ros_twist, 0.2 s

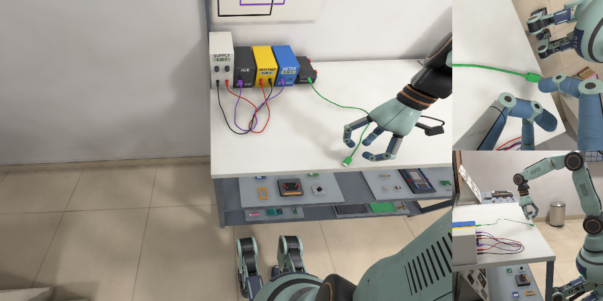R 321 -177 40, -17 24 -96, -54 79 29, 35, tips 0 28 100, 21 12 133, -21 12 133. Base. Camera 74 205 451, 55 -4 -84, -7 -100 0

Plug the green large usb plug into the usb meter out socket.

twist: {linear: {x: -0.019, y: 0.010, z: -0.077}, angular: {x: 0.05, y: 0.00, z: 0.15}}
gripper: {position: 0.035}
thumb: {thumb_x: 0.000, thumb_y: 0.000, thumb_z: 0.000}
index: {index_x: 0.000, index_y: 0.000, index_z: 0.000}
middle: {middle_x: 0.000, middle_y: 0.000, middle_z: 0.000}
cmd_vel: {linear: {x: 0.000, y: 0.000}, angular: {z: 0.00}}
